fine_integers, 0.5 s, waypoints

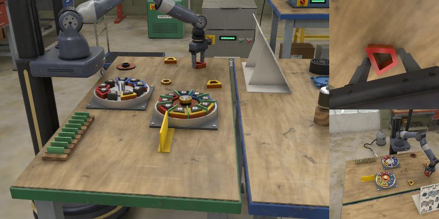R 649 218 21, 0 0 -100, -51 -86 0, 65. Base. Camera 743 -1641 641, -14 89 -43, 99 14 -3
64943,21767,2057,30318,-8224,48,6461,0,0,0

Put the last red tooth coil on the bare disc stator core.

64948,21765,2103,30306,-8221,173,4361,-2,-2,0
